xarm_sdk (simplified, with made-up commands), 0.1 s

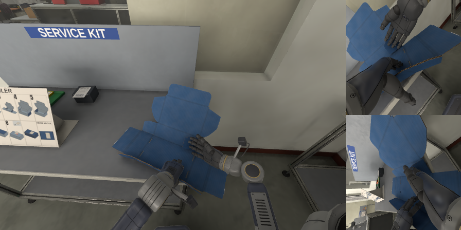R 412 -82 972, 10 99 6, 84 -5 -54, 30, tips 55 103 75, 26 143 97, 4 153 102, -18 145 98, -40 123 85. L 334 -29 864, 5 -2 -100, -89 45 -6, 96, tips 15 12 123, 21 -106 124, 4 -107 126, -12 -106 122, -28 -104 103. Base. Camera 110 -4 1476, 71 -3 -70, -5 -100 0
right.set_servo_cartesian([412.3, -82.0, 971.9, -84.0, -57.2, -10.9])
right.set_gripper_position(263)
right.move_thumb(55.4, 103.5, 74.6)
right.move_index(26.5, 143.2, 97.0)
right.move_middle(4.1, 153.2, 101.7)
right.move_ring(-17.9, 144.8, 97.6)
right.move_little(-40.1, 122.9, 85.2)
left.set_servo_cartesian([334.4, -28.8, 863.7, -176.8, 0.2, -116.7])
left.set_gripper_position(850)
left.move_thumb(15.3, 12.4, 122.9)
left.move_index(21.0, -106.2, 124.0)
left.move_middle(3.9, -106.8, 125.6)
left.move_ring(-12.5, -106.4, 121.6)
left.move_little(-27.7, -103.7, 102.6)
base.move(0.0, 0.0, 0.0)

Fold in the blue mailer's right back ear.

right.set_servo_cartesian([413.1, -81.8, 971.2, -83.9, -57.1, -11.0])
right.move_thumb(55.0, 103.4, 74.7)
right.move_index(26.4, 143.1, 97.1)
right.move_middle(4.2, 153.4, 101.3)
right.move_ring(-17.9, 144.6, 97.7)
right.move_little(-40.3, 122.4, 85.5)
left.set_servo_cartesian([329.8, -25.8, 849.1, -180.8, 0.0, -116.5])
left.set_gripper_position(788)
left.move_thumb(14.9, 12.7, 122.6)
left.move_index(20.9, -106.2, 124.2)
left.move_middle(3.3, -91.9, 128.8)
left.move_ring(-12.4, -106.6, 121.5)
left.move_little(-27.9, -104.8, 102.3)
